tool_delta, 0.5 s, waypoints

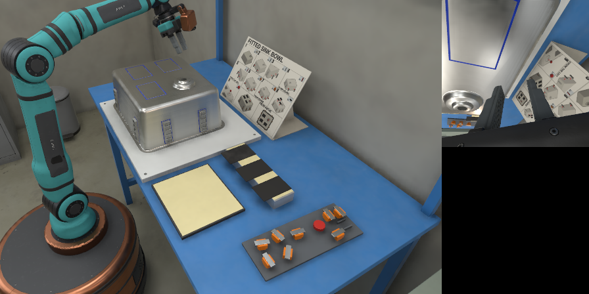R -165 548 1341, 39 90 -20, 45 0 89, 34. Base. Camera 794, 0 63 78, 100 0 0

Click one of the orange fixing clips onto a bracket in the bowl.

R351387598487530463500 B500500500
